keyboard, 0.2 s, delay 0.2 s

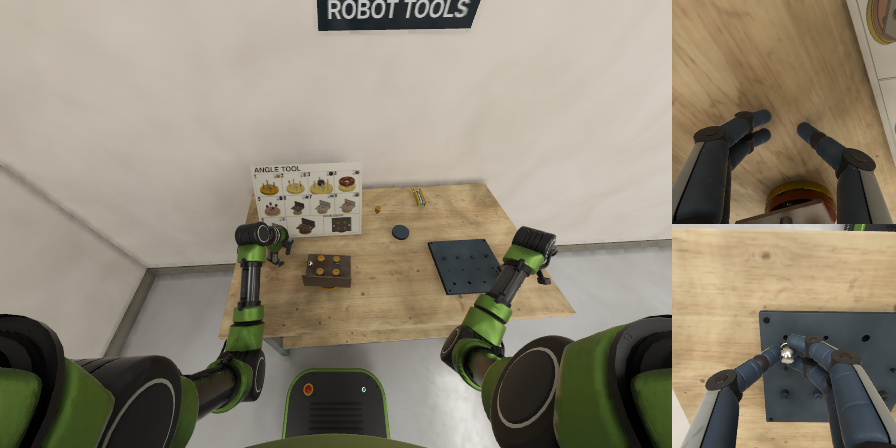R 598 727 345, 0 100 0, -99 0 -17, 4, tips 0 -11 145, 12 12 147, -12 9 146. L -203 753 435, 0 100 0, 54 0 84, 28, tips 0 23 146, 12 -22 147, -12 -22 146. Base. Head 0 52. Camera 786, 0 79 62, 100 0 0

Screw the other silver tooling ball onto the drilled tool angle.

R> a21 r17 w3 q4 x4 L> x1
